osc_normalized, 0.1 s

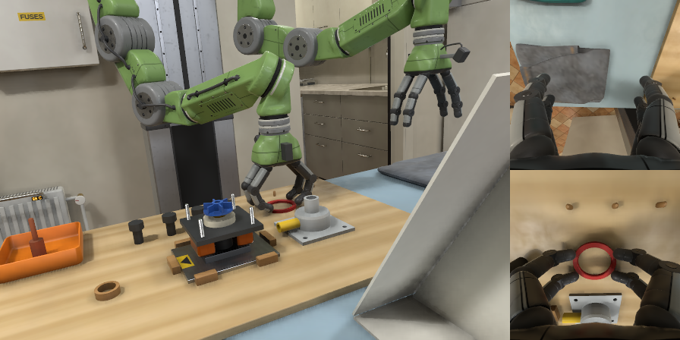R 446 30 15, 0 0 -100, 0 100 0, 48, tips 19 -33 132, 18 32 132, -18 31 132, -18 -33 132. L 478 387 153, 0 0 -100, 0 -100 0, 126, tips 18 74 147, 18 -74 147, -18 -74 147, -18 74 147. Base. Camera 1091 -290 280, -89 38 -25, 41 91 -9

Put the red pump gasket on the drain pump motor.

[0.000, 0.000, 0.000, 0.000, 0.000, 0.000, 0.27, 0.000, -0.019, 0.011, 0.000, -0.021, -0.006, 0.000, -0.021, -0.005, 0.000, 0.017, 0.002, 0.000, 0.000, 0.000, 0.000, 0.000, 0.000, -1.00, 0.000, 0.000, 0.000, 0.000, 0.000, 0.000, 0.000, 0.000, 0.000, 0.000, 0.000, 0.000, 0.000, 0.000, 0.000]
